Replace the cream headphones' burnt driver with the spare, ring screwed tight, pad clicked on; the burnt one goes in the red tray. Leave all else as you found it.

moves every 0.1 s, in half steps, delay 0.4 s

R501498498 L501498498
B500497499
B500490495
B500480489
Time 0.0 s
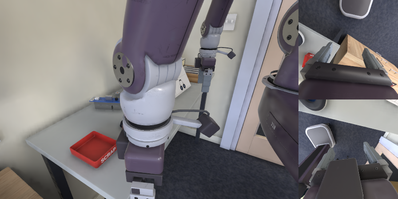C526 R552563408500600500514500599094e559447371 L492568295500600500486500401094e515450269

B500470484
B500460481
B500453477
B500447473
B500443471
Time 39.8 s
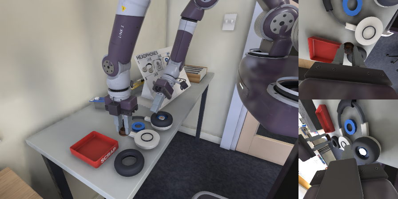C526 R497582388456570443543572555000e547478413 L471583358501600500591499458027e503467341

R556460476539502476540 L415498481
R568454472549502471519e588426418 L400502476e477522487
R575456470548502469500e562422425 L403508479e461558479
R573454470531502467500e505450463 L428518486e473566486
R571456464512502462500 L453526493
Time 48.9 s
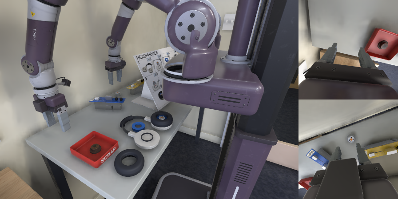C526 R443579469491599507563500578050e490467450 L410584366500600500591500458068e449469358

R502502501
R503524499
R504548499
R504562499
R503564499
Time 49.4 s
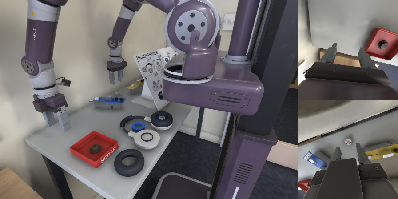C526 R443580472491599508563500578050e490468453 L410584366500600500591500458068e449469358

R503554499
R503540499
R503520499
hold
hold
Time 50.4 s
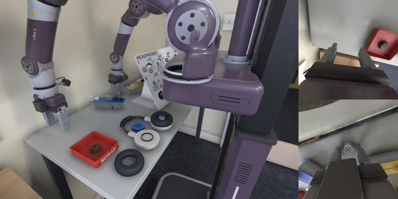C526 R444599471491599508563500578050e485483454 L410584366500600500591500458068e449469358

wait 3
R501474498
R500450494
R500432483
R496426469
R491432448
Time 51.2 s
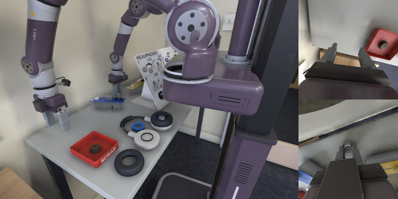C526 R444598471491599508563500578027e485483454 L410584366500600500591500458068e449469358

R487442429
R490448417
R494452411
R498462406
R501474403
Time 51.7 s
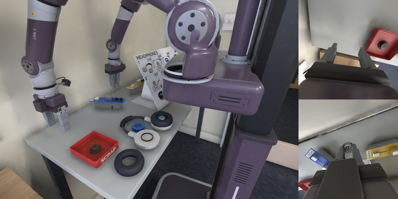C526 R442581463490599508563500578027e489469448 L410584366500600500591500458068e449469358

R505492400
R507504398
R510508395
R510508395
R513508399
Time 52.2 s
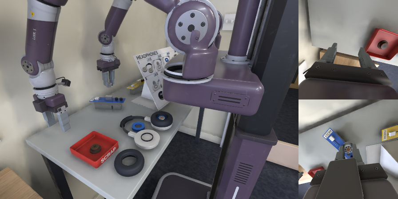C526 R441571440491599508563499578027e491461433 L410584366500600500591500458068e449469358

R513508405
R511506423
R508504443
R505502470
hold
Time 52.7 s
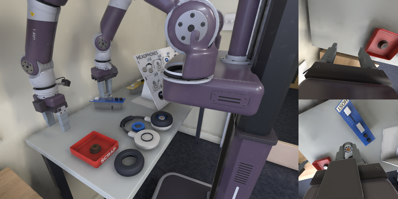C526 R443573410491599508563499578027e492462416 L410584366500600500591500458068e449469358

hold
R504498501
hold
B493502500
B481504500
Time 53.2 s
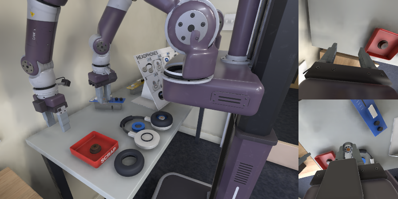C526 R444574399491599508563500578027e492464409 L410584366500600500591500458068e449469358

B469507501
R510494495501500503500 B458510501
B449512501
B443513501
B441514501
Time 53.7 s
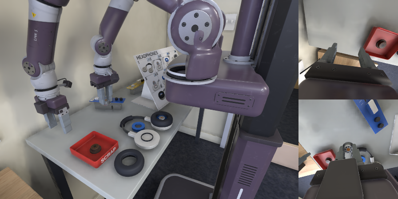C526 R448575397491599507563500578027e496464407 L413585363501600499591499458068e452469356

B441514501
B445512501
B451511501
B460509501
B472507500
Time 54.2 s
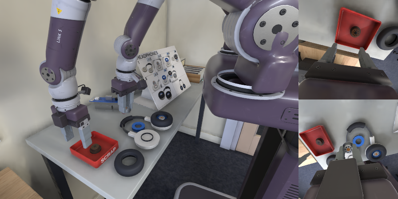C526 R473574377490599508562500578027e518464389 L438584344500600500591500458068e475469338

B485504500
hold
hold
hold
hold
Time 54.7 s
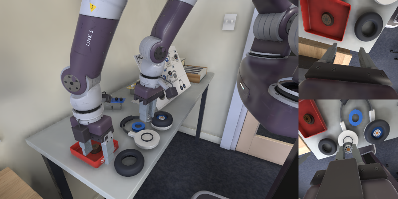C526 R491574363490599508562500578027e538464374 L457584330500600500591500458068e494470323

hold
R505514498
R505536498
R503550497
R501556496499502502500
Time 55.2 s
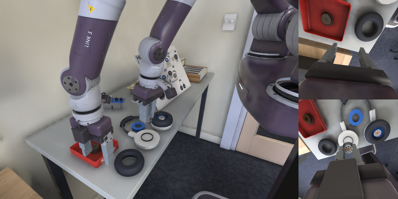C526 R490574364491599508562500578027e539464373 L456584330500600500591499458068e495469322

R503550499
R502536501
R502518501
hold
hold
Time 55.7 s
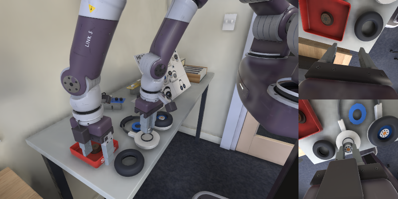C526 R491586363491599508563500578027e536472372 L456584330500600500591500459068e496469322

hold
R501502503
R499506504
hold
R501502503
R502502501
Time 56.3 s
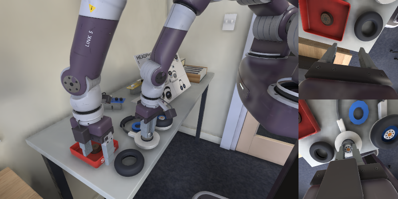C526 R491590363490599508563500578027e535476371 L456584330500600500591500458068e496469322

hold
hold
hold
R504498501
R504500501
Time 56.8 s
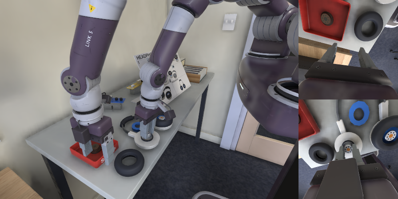C526 R490591363490599508563500578027e534477371 L456584330500600500591500459068e496469322

R503506503
R503510503
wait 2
R502502501500500500517 L511498523
R504496501 L521498546
R505474504497500501500 L534498568
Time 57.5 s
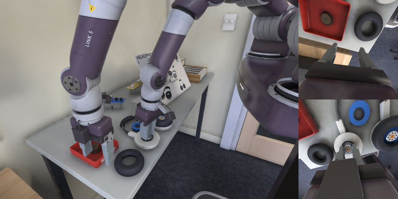C526 R491593363490599508563500578027e534478371 L456584330500600500591500459068e496469322

R505452508495498502460 L540498581
R508458518486498508460 L538496576
R510474525476496512474 L531496561
R510482531474496514500 L525498554
R509484538474496514500 L525500554
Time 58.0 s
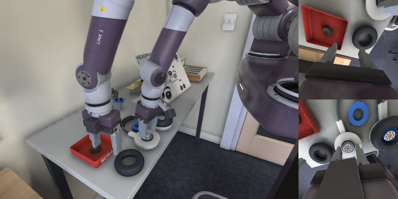C526 R491589364490599507563501578041e534476372 L461584341500600499591500459068e498469328

R512488543473496516500 L525498552
R514490542470496519500 L527496553
R517490540467496520500 L528496555
R522492549461496520500e562542570 L533498566e508504520
R525492558453496523500e538540580 L538498580e510504525
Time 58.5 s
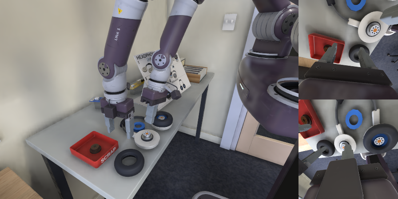C526 R493583372479597485559525577000e539467384 L469584358500600499591500459068e502469339

R519508547457498523500 L541508584
R513532528470498519500e491556552 L537520578e514512531
R509540510483498511500 L526534550
R505534498493500506500 L511542523
R505520493e492518504 L505532504
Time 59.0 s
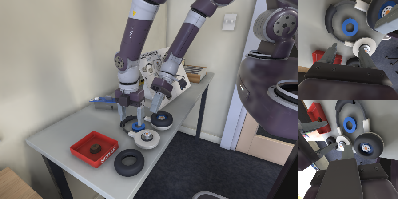C526 R497581384464581455549558565000e556476404 L476584374500600500591500459068e508470350

R506508496e493504502
Re494504500
hold
hold
hold
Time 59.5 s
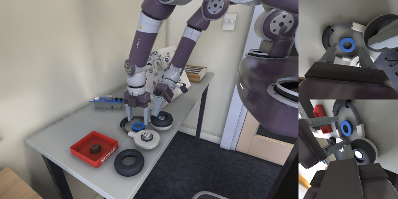C526 R497587388456569442542573555000e554486411 L481592386500600499591499459068e510477359

hold
L499498497
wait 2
L500500500
hold
L500504500500502500500
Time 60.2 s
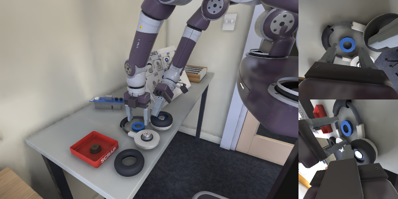C526 R497587388455568442541573555000e554486412 L481592385500600500591500459068e510478359

L499520502500504500500
L499534502500504500500
L502534501
L502526501
hold
hold
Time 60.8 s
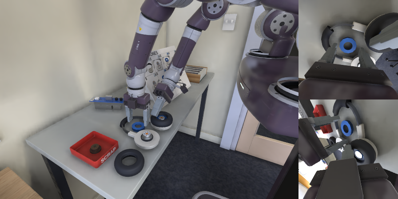C526 R497587388455568442541573555000e554486412 L481595386500600499590500457068e509480359

L501498498
L501498498500500500460
L501498498500500500460
L500498500500500500460
L500498500500500500490
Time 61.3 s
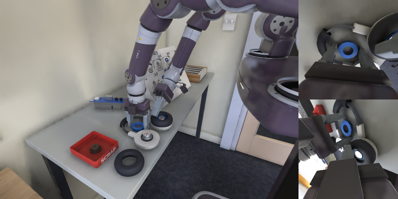C526 R497587388455568442541573555000e554486412 L481601386500600499590499456068e509485360

L501498498500500500490
L503500499500500500490
hold
hold
L501498498
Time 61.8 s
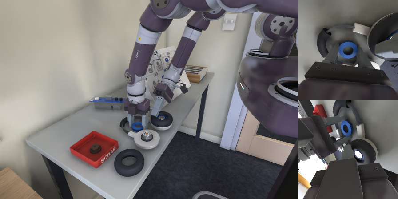C526 R497587388455568442541573555000e554486412 L481600386500600499590499456056e509485360

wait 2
L500478500
L499458497502498501500
L503444486500486500500
L508438478500470500500
L514450467500452500500
L520470458498438499500
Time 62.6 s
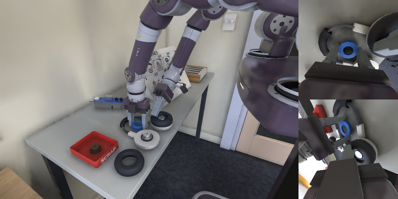C526 R497587388455568442541573554000e554486412 L481597386500600500590500457056e509483360

L523488451498430499500
L524500447498424499500
L525504443500422500500
L525504445500424500500
L520510458500440500500
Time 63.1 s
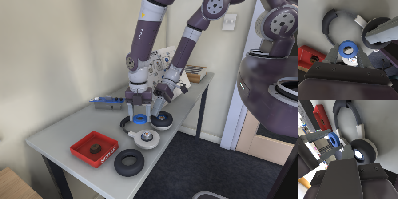C526 R497587388455568442541573555000e554486412 L484586378500600500600500496056e511469355

L512516473498462499500
L507512486498482499500
hold
hold
L500498500500500500500
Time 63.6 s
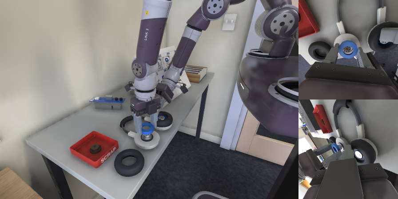C526 R497587388455568442541573555000e554486412 L490587366500600500584500555056e511466349

L501500498
L501506496
L500512496
L499514497
L501512498
L501510498
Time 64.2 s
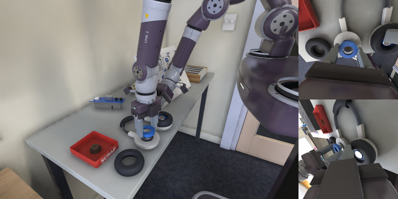C526 R497587388455568442541573555000e554486412 L491589364500600499579500562056e510467349

L501510498
L503506499
L503502499
hold
hold
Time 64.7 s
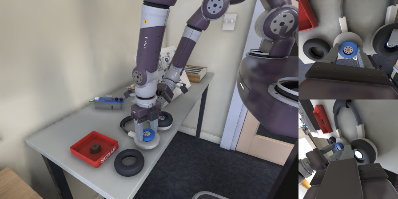C526 R497587388455568442541573555000e554486412 L490593363500600499579500562056e509470350

L503502499500548500500
L503502497500598500500
L503502499500616500500
L503502499500616500500
L503500499500616500500
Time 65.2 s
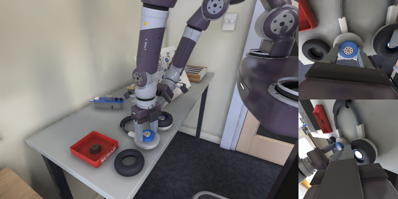C526 R497587388455568442541573555000e554486412 L490593363500600500582500558056e509470350

L501500498500618500500
L501500498500618500500
L501500498500616500500
L501500498501616498500
L501500498501616498500
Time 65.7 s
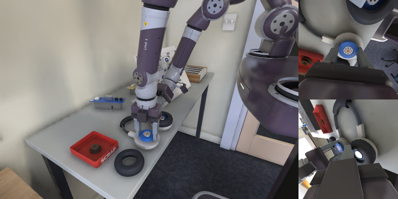C526 R497587388455568442541573555000e554486412 L491594363500600499589500455056e509470350

L501500498500616500500
L501500498500616500500
L501500498498614499500
L501498498500614500500
L501500498500616500500
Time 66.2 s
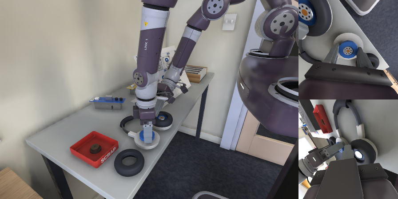C526 R497587388455568442541573555000e554486412 L491594363500600500498500400056e509470350

L500500500498618499500
L500498500498616499500
L502498501500616500500
L502498501500616500500
L502498501500616500500
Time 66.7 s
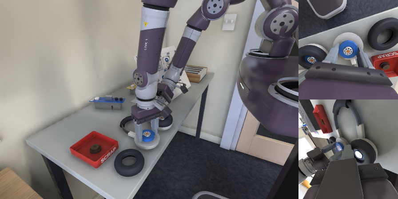C526 R497587388455568442541573555000e554486412 L491594363500600500410500456056e509470350

L502498501500616500500
L502498501500616500500
L502498501500616500500
L503498499500616500500
L503498499500616500500
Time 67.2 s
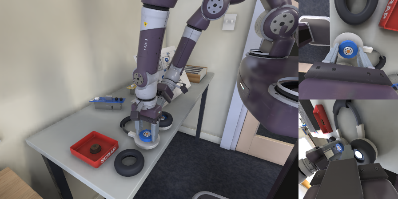C526 R497587388456569442541573555000e554486412 L490594363500600500421500561056e509470350

L503498499498608499500
L503498499498566499500
L503498499500522500500
hold
hold
